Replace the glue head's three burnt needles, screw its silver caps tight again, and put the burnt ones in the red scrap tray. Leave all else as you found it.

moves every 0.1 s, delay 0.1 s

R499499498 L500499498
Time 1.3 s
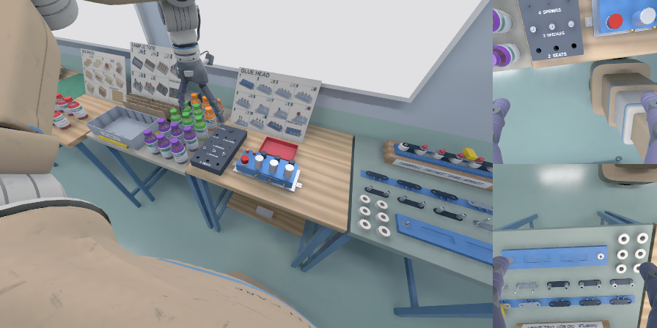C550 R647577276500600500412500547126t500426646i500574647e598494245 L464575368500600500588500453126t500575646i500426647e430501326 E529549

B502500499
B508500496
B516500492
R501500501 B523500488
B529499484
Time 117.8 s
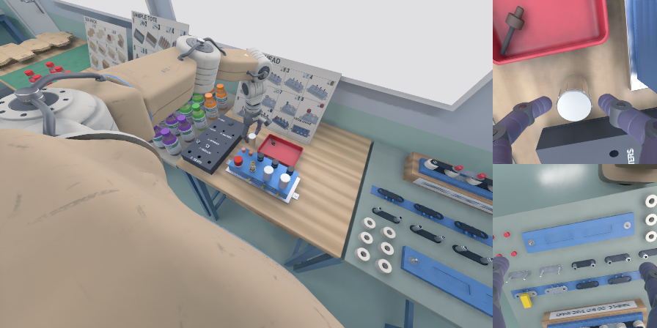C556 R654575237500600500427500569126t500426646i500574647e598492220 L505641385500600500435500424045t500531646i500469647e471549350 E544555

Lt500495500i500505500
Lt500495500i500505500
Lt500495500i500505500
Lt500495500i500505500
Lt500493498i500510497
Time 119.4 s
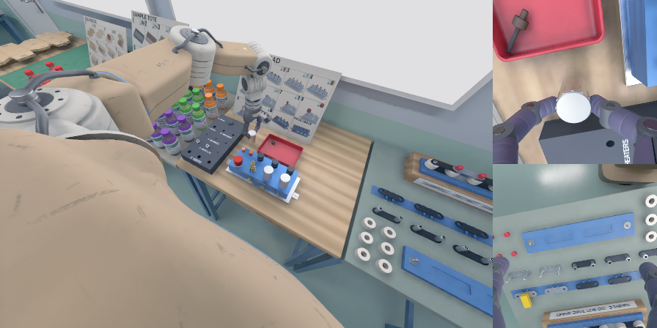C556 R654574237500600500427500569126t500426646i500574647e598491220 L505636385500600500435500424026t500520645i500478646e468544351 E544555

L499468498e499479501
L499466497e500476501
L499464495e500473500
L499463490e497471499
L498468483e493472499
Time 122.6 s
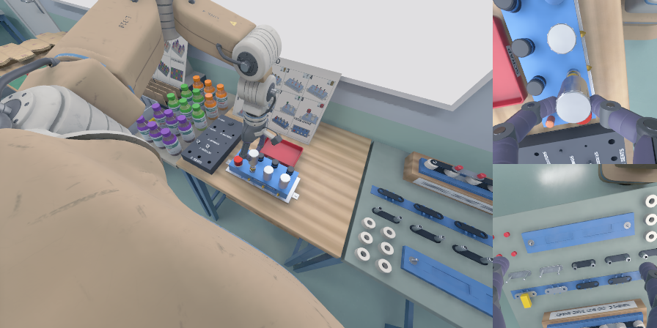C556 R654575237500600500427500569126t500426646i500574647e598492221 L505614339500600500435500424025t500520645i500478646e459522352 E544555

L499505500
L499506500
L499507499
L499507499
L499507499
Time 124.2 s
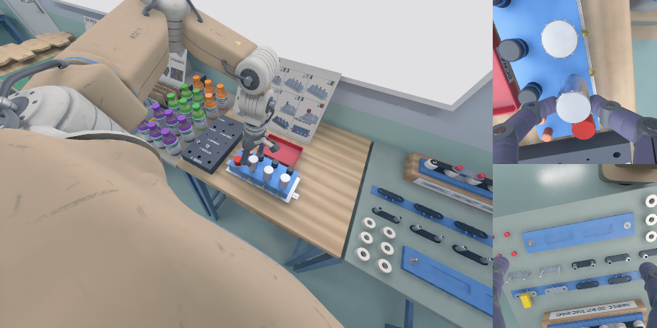C556 R654575237500600500427500569126t500426646i500574647e598492221 L505623339500600500435500424025t500520645i500478646e460528353 E544555

L499504499
L499503499
L500502499
L500502499
L500502499
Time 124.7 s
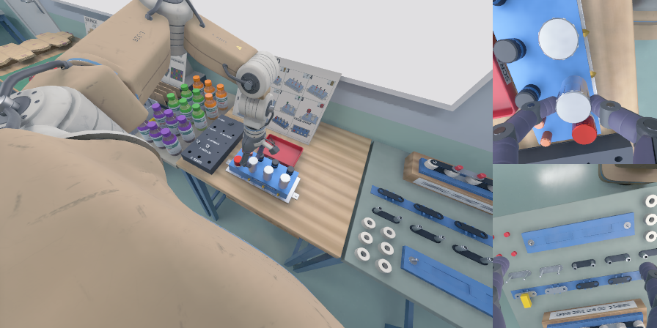C556 R654575237500600500427500569126t500426646i500574647e598492220 L505625339500600500435500424025t500520645i500478646e461529353 E544555

hold
hold
L500498499500509499500
L500498499500519500500e503496499
L500499499500526500500e504495499
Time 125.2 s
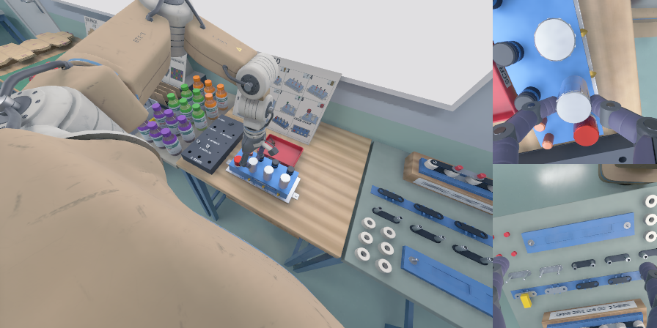C556 R654575237500600500427500569126t500426646i500574647e598492220 L505626339500600500429500429025t500520645i500478646e461530353 E544555

L500499498500529500500e504496499
L500499498500532500500e504497499
L500499499500535500500e504498499
L500499499500536500500e504497499
L500499499500539500500
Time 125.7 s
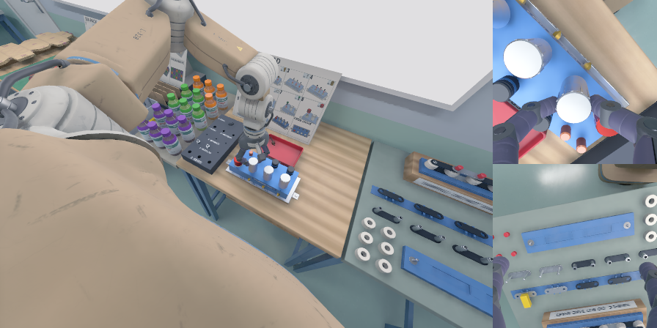C556 R654575237500600500427500569126t500426646i500574647e598492220 L505626339500600500403500477025t500520645i500479646e461528352 E544555

L500499499500542500500
L500499499500543500500
L500499499500546500500
L500499498500548500500
L500499498500549500500e502502500
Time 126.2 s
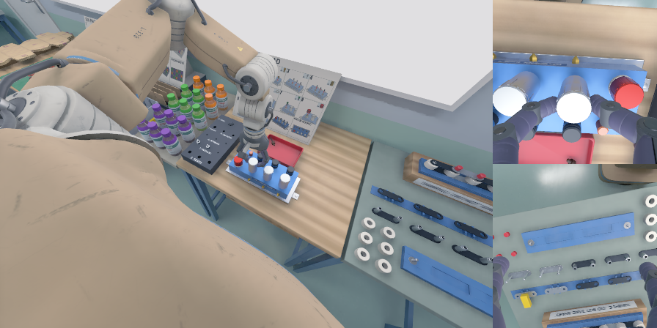C556 R654575237500600500427500569126t500426646i500574647e598492221 L505626340500600500413500550025t500520645i500479646e462527352 E544555

L499499499501550500500e503501499
L499498499501552500500
L500498499500553500500e502502500
L500499499500553501500e502504501
L500499499500555500500e503500500
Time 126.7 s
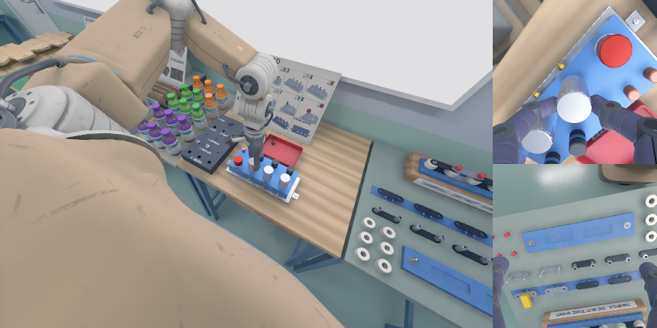C556 R654575237500600500427500569126t500426646i500574647e598492220 L505627340500600500486500599025t500520645i500479646e462527352 E544555

L499498499501555500500
L499498499501555500500e501501500
L499498499501555500500e501503500
L499498499500555500500e502500499
L500498499500556500500e504496499
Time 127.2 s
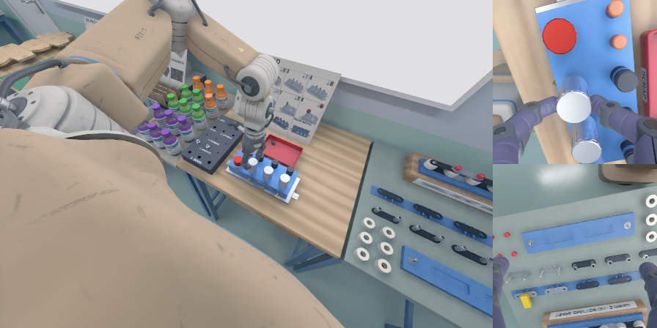C556 R654576237500600500427500569126t500426646i500574647e598492221 L505627340500600500573500568025t500520645i500479646e462527352 E544555

L500498499500554500500e501502500
L500499499500552500500
L499498499500551499500
L500498499500550499500
L500499499500549500500
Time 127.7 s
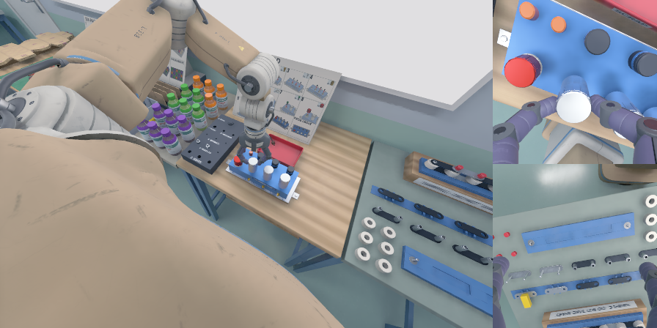C556 R654575237500600500427500569126t500426646i500574647e598492220 L506626340500600500596500473025t500520645i500478646e462526352 E544555

L500499499500546500500e501504501
L500499499500545500500
L499499499500543499500
L500499499500541499500
L500498499500538499500
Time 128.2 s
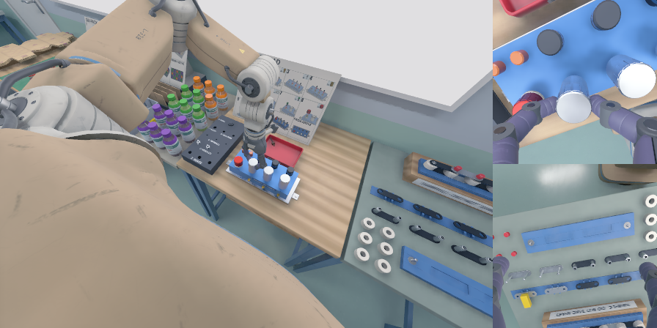C556 R654576237500600500427500569126t500426646i500574647e598492221 L506627340500600500550500413025t500520645i500479646e463527352 E544555

L500498499500536500500
L500498499500533500500
L500498499500530500500
L500498499500528500500
L501498499500524500500
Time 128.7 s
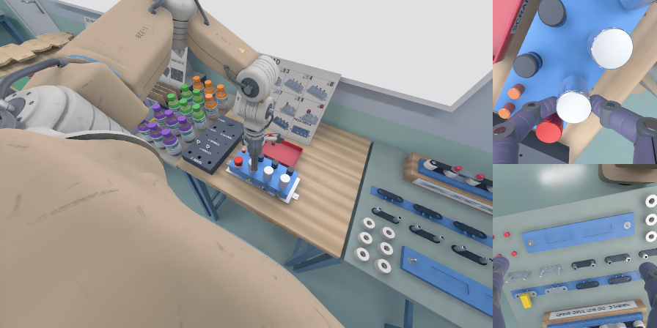C556 R654576237500600500427500569126t500426646i500574647e598492221 L506627339500600500500500400025t500520645i500479646e463526352 E544555

L501498499500514500500
L501498499500506499500
Le502497499
hold
hold
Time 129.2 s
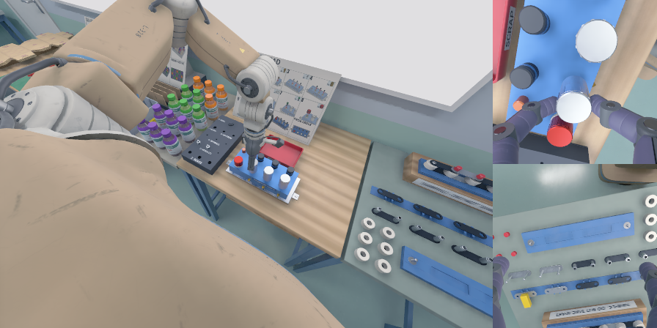C556 R654576237500600500427500569126t500426646i500574647e598492221 L506627339500600500481500402025t500520645i500479646e464525352 E544555

Lt500474488i500540478
Lt500491497i500515495
Lt500501500i500499500
Lt500503500i500497500
L500498499t500504500i500496500
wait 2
Lt500501500i500499500
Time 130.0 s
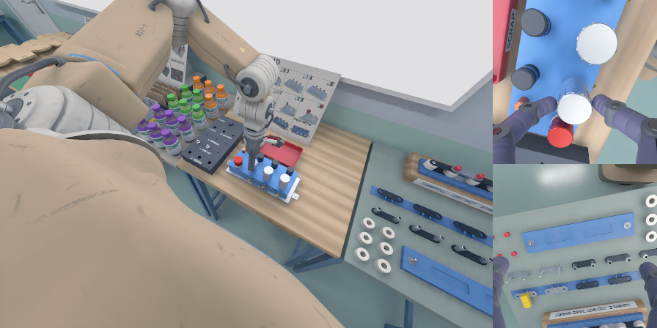C556 R654576237500600500427500569126t500426646i500574647e598492221 L506627339500600500482500402035t500526645i500474646e464524352 E544555

Lt500502500i500499500
Li500499500
L499498499500498500500
L499498499500490500500
L499498499500481500500
L499499499500475500500
L500499499500472500500
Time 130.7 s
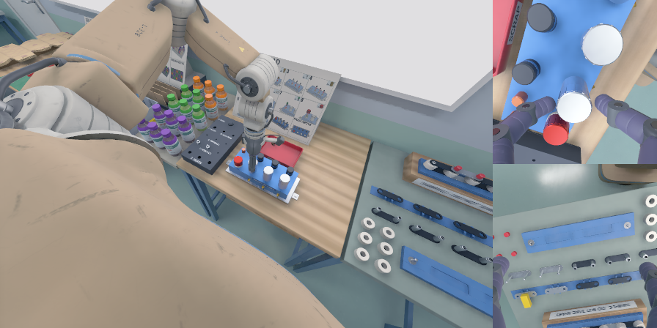C556 R654576237500600500427500569126t500426646i500574647e598492221 L506627339500600500495500400039t500528645i500473646e463525352 E544555

L500499499500468500500
L499499500500466500500
L499499500500464500500
L499499499500461500500
L499499498500459500500e501502500
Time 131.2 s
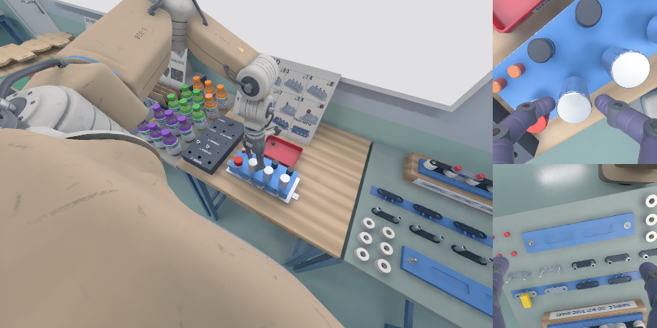C556 R654576237500600500427500569126t500426646i500574647e598492221 L506627340500600500550500413039t500528645i500473646e462527352 E544555

L499499499500457500500
L499499499500456500500
L499499500500453500500
L499499500500451500500
L499499499500450500500
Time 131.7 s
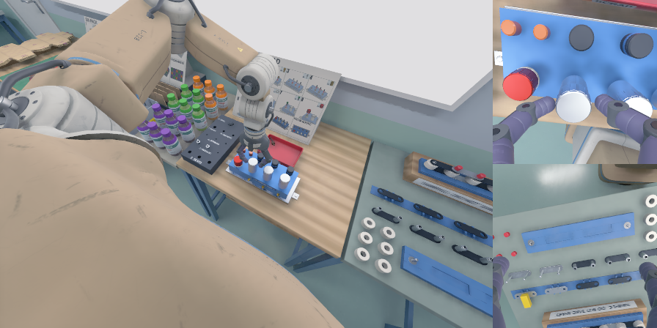C556 R654575237500600500427500569126t500426646i500574647e598492221 L506626340500600500596500473039t500528645i500473646e461529353 E544555

L499499499500448500500
L499499499500447500500e501503500
L498499499500446500500
L499498499500446500500
L499498499500445500500
